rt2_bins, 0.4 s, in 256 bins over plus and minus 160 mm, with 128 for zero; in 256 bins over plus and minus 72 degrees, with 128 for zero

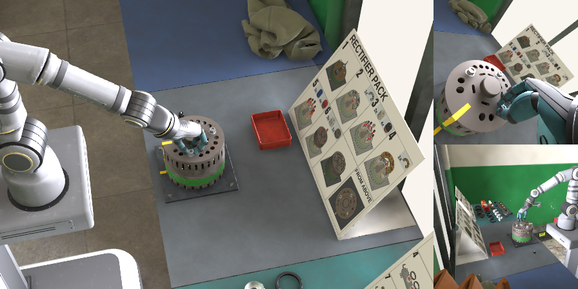R 431 -46 131, 0 0 -100, 99 10 0, 4, tips 13 31 104, 20 44 104, 6 51 105. Base. Camera 315 -1001 1279, 12 64 -76, 98 -21 -2

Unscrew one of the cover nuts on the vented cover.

0 128 128 128 128 128 164 255 127 126 129 128 128 128 128 129 129 128 128 128
